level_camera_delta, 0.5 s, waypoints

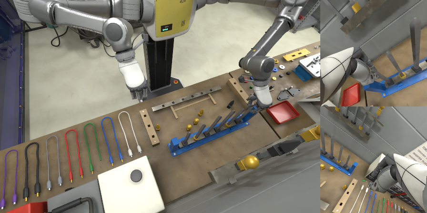R -76 524 339, 0 100 0, 37 0 -93, 12, tips 15 31 135, 17 71 136, 7 47 80, -11 44 71. L 460 717 368, 0 100 0, -41 0 91, 0, tips 17 -38 133, 18 -60 135, 7 -49 68, -11 -47 60. Base. Camera 1727, 0 88 47, 100 0 0

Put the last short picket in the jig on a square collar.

R500500500t501500500i500500500m500500500r500500500 L501507500500500500501t505469486i506530484m500500500r500500500 B500500500
